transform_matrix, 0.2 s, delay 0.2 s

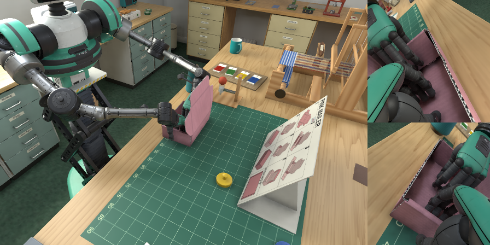R 543 43 912, 0 0 -100, -11 99 0, 41, tips 15 26 124, 21 81 125, 4 83 125, -12 77 121, -28 68 109. L 529 170 900, 2 -10 -99, -12 99 -10, 23, tips 15 -28 124, 21 -66 125, 4 -66 125, -12 -67 122, -28 -69 109. Base. Camera 963 -592 1615, -39 66 -64, 85 53 3
right matrix: -0.994 -0.108 -0.001 0.543 -0.108 0.994 0.005 0.043 0.001 0.005 -1.000 0.912; gripper: 0.041; thumb: 0.015 0.026 0.124; index: 0.021 0.081 0.125; middle: 0.004 0.083 0.125; ring: -0.012 0.077 0.121; little: -0.028 0.068 0.109
left matrix: -0.992 -0.123 0.019 0.529 -0.125 0.987 -0.103 0.170 -0.006 -0.105 -0.994 0.900; gripper: 0.023; thumb: 0.015 -0.028 0.124; index: 0.021 -0.066 0.125; middle: 0.004 -0.066 0.125; ring: -0.012 -0.067 0.122; little: -0.028 -0.069 0.109
base: 0.000 0.000 0.000

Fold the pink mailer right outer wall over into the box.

right matrix: -0.994 -0.106 -0.006 0.543 -0.106 0.994 0.003 0.042 0.006 0.003 -1.000 0.908; gripper: 0.036; thumb: 0.015 0.031 0.124; ring: -0.013 0.077 0.122
left matrix: -0.992 -0.124 0.018 0.529 -0.125 0.987 -0.104 0.170 -0.005 -0.106 -0.994 0.899; gripper: 0.025; thumb: 0.016 -0.026 0.125
